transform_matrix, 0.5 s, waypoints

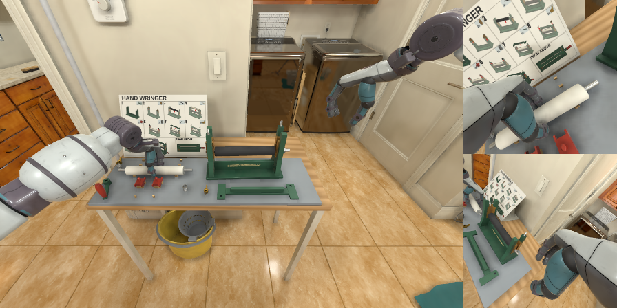R 724 -396 327, 0 -1 -100, 92 39 0, 48, tips 21 24 153, 34 93 155, 10 92 155. L 842 276 37, -16 2 -99, -98 7 16, 34, tips 22 -29 153, 33 -83 154, 9 -83 154. Base. Head -4 38. Camera 221 -7 590, 79 -6 -62, -8 -100 0
right matrix: -0.385 0.923 0.001 0.724 0.923 0.385 -0.005 -0.396 -0.005 -0.001 -1.000 0.327; gripper: 0.048; thumb: 0.021 0.024 0.153; index: 0.034 0.093 0.155; middle: 0.010 0.092 0.155
left matrix: -0.075 -0.984 -0.160 0.842 -0.997 0.074 0.016 0.276 -0.004 0.160 -0.987 0.037; gripper: 0.034; thumb: 0.022 -0.029 0.153; index: 0.033 -0.083 0.154; middle: 0.009 -0.083 0.154
base: 0.000 0.000 0.000
head: -0.077 0.664

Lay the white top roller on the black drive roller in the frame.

right matrix: -0.385 0.923 0.002 0.724 0.923 0.385 -0.005 -0.396 -0.005 0.000 -1.000 0.327
left matrix: -0.071 -0.987 -0.144 0.843 -0.997 0.070 0.013 0.272 -0.002 0.145 -0.989 0.120; gripper: 0.018; thumb: 0.026 -0.070 0.139; index: 0.031 -0.062 0.148; middle: 0.008 -0.062 0.146
